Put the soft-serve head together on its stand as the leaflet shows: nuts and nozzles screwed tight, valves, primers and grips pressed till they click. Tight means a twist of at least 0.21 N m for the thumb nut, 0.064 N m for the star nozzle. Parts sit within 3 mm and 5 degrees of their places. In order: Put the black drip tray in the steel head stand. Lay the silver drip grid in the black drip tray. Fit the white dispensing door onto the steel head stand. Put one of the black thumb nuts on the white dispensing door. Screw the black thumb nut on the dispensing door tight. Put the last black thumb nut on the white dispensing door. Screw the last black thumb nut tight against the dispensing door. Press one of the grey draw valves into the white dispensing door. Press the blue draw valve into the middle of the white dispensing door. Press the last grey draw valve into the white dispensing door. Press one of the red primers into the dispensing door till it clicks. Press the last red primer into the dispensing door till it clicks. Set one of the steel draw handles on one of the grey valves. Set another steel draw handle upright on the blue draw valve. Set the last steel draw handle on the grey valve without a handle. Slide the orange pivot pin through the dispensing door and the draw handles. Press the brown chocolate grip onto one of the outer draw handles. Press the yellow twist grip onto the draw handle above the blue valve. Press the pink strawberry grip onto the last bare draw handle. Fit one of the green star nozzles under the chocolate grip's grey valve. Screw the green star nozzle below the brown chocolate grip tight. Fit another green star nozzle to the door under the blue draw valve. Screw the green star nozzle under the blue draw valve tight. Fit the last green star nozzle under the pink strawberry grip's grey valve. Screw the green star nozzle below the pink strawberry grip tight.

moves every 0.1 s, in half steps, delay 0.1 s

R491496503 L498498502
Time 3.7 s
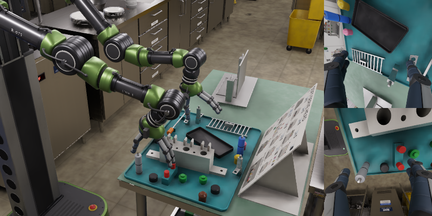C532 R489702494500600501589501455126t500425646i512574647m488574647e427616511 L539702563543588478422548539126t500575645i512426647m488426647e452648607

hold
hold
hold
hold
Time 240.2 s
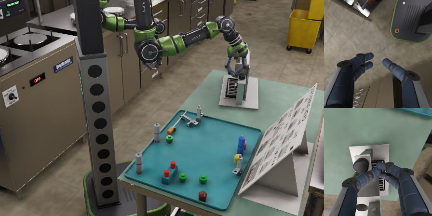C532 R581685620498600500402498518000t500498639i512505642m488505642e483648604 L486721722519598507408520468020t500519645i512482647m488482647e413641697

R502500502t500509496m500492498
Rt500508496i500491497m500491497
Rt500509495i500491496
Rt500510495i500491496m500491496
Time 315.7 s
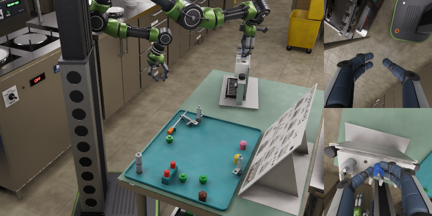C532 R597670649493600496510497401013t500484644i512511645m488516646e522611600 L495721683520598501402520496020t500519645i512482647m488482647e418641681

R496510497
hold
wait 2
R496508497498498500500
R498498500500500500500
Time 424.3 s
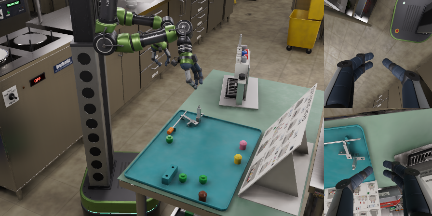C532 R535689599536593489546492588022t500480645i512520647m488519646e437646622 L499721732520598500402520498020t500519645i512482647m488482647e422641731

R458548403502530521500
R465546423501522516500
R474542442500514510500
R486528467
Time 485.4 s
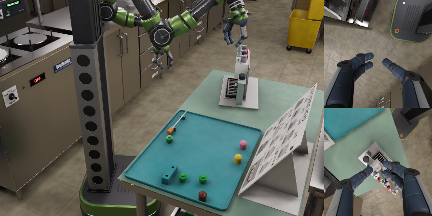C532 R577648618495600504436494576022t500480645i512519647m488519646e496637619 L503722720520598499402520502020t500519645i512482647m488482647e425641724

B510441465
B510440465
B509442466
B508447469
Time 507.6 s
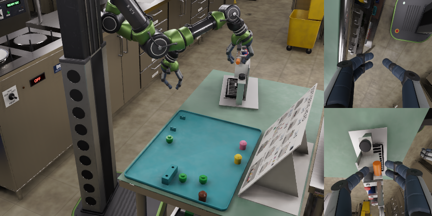C532 R584669626500598522402495521035t500471646i512524647m488524646e490634583 L513721661519598496404520520020t500519645i512482647m488482647e438641677

R479452447498506500500
R469472413498514500500
R461496387498520502500
R457510375496522501500
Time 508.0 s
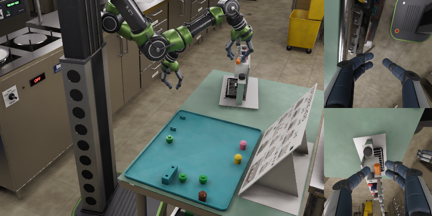C532 R581663617501598521403496525033t500474646i512524647m488524646e488635581 L513721661519598496404520520020t500519645i512482647m488482647e438641677

R456518372496524501500
R456522374496526501500
R455524376495528503500
R457526378495528503500
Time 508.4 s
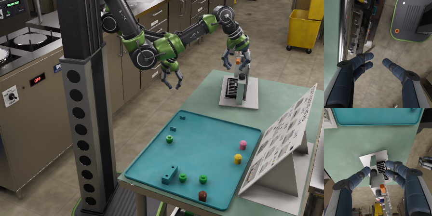C532 R575666595504598519408496539032t500474646i512524647m488524646e479641572 L513721661519598496404520520020t500519645i512482647m488482647e438641677

R455528376493528503500
R454532374493530503500
R454534374493530503500
R453534376495532503500
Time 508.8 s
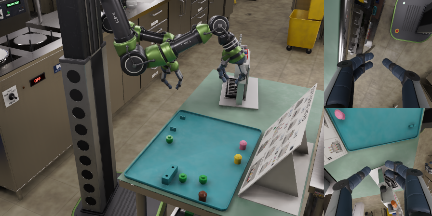C532 R567671573505599515416496555032t500474646i512524647m488524646e470644566 L513721661519598496404520520020t500519645i512482647m488482647e438641677

R455534376495532503500
R457534376495532503500
R457534376493532503500
R457534376493532503500
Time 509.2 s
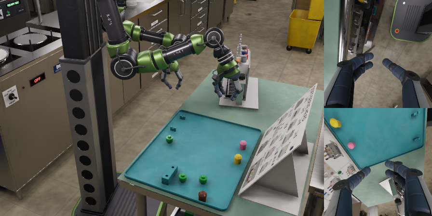C532 R561677552506599512428496569032t500474646i512524647m488524646e463646562 L513721661519598496404520520020t500519645i512482647m488482647e438641677

R455532376495532503500
R455532376495532505500
R456536374495532505500
R456538374495532505500
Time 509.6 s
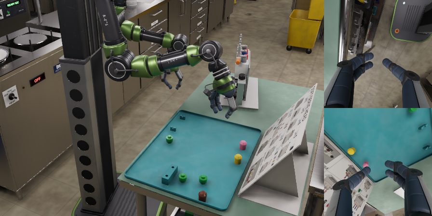C532 R554683530505599509443496582032t500474646i512524647m488524646e459647560 L513721661519598496404520520020t500519645i512482647m488482647e438641677

R456540374495532503500
R457538378495532503500
R456538380495530505500
R458538381497530506500
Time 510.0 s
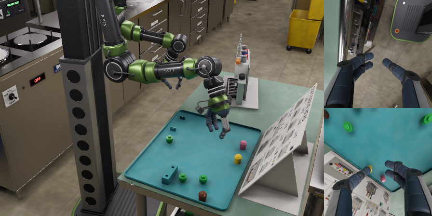C532 R547690509504600506459496591032t500474646i512524647m488524646e459646557 L513721661519598496404520520020t500519645i512482647m488482647e438641677

R459538379497528506500
R457540378497528504500
R457544378497526504500
R456546380497526504500
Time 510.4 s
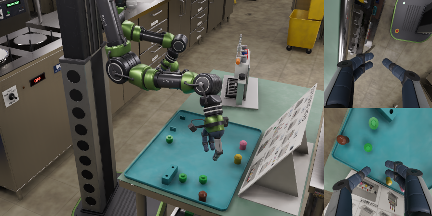C532 R540697488502600505475496597032t500474646i512524647m488524646e462645552 L513721661519598496404520520020t500519645i512482647m488482647e438641677

R460546385497524504500
R461544391495522503500
R467542411497516504500
R476540433498512502500
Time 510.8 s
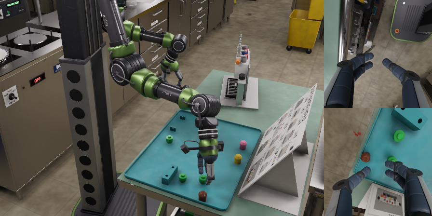C532 R533705468500600504489496599032t500474646i512524647m488524646e467643543 L513721661519598496404520520020t500519645i512482647m488482647e438641677

R485530459
R491516480
hold
hold
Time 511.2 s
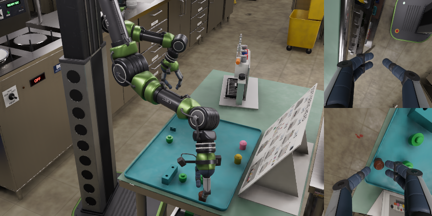C532 R531710461500600504493496600032t500474646i512524647m488524646e470641537 L513721661519598496404520520020t500519645i512482647m488482647e438641677

hold
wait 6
R499498504
hold
hold
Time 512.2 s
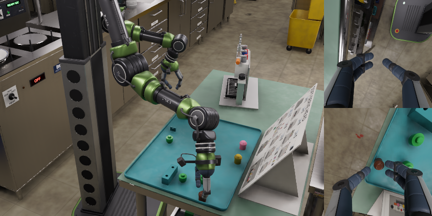C532 R531710461500600503493497600032t500474646i512524647m488524646e470641538 L513721661519598496404520520020t500519645i512482647m488482647e438641677

hold
R499508504t500496500i500505500m500505501
R499518506500502502500
R499532506t500496500
R501536504m500502500
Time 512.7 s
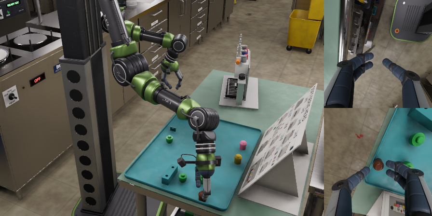C532 R531712461500600503493497600038t500472646i512527647m488527647e470641538 L513721661519598496404520520020t500519645i512482647m488482647e438641677

R500532502
R502522502
R500512502
hold
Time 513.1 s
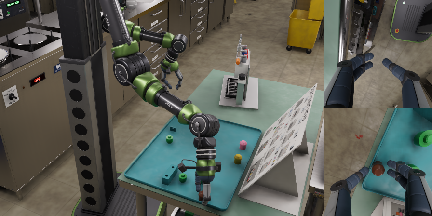C532 R531717461499600503494497600042t500470646i512529647m488529647e471640537 L513721661519598496404520520020t500519645i512482647m488482647e438641677

hold
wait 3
Ri500495500m500495500
hold
Ri500494500m500494500
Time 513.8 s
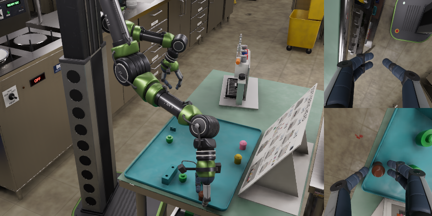C532 R531718461499600503494497600042t500469646i512528647m488528647e471640536 L513721661519598496404520520020t500519645i512482647m488482647e438641677

Ri500494500m500494500
Ri500494500m500494500
Ri500494500m500494500
Ri500494500m500494500
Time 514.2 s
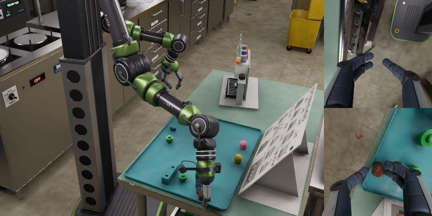C532 R531718461499600503494497600034t500469646i512521647m488521647e471640536 L513721661519598496404520520020t500519645i512482647m488482647e438641677

Ri500494500m500494500
Ri500494500m500494500
Ri500494500m500494500
Ri500494500m500494500
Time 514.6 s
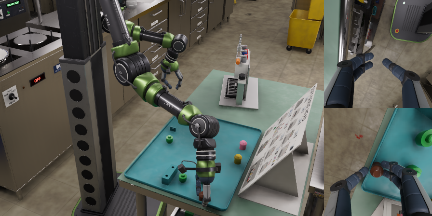C532 R531718461499600503494497600028t500469646i512514647m488514647e471640536 L513721661519598496404520520020t500519645i512482647m488482647e438641677

Ri500494500m500494500
Rt500506499i500496498m500496498
Rt500515496i500491495m500491495
Rt500523492i500486492m500486492
